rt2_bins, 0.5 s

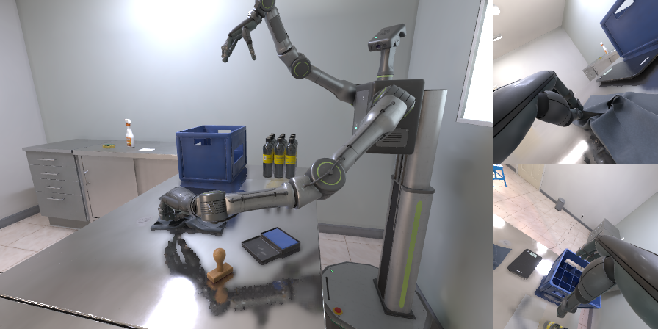R 696 140 612, 0 0 -100, 100 0 0, 114, tips 18 -13 147, 25 124 148, 5 125 149, -15 125 145, -33 123 122. L 808 587 47, 54 -28 -80, -71 37 -60, 0, tips 17 -48 148, 25 -61 150, 5 -56 149, -15 -57 145, -33 -60 130. Camera 386 1270 426, 23 -94 -25, -97 -24 -1

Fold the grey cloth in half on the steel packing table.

0 128 128 128 128 128 128 0 128 128 128 128 128 128 128 128 128 128 128 128 128 128 128 135 123 136 129 130 132 255 128 128 128 128 128 128 128 128 128 128 128 128 128 128 128
